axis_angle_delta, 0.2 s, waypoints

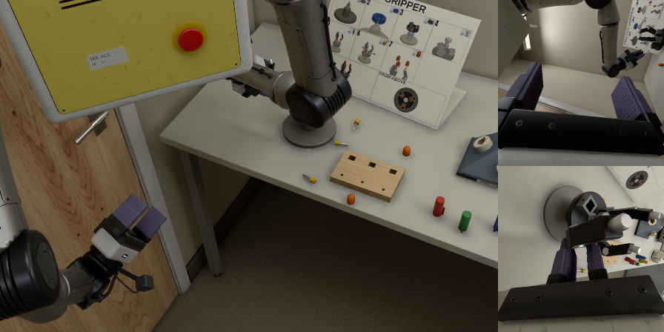R 355 -307 167, 2 -68 -73, -25 -71 66, 17. L -28 69 290, 38 -84 37, 37 -23 -90, 94. Base. Camera -724 17 1100, 66 -15 -73, -31 -95 -9

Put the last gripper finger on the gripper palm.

right position: 1.4 -2.0 0.4; rotation: -0.11 -0.54 -0.83 20.7; gripper: 0.0
left position: 0.0 0.0 0.0
base: 0.0 0.0 0.0
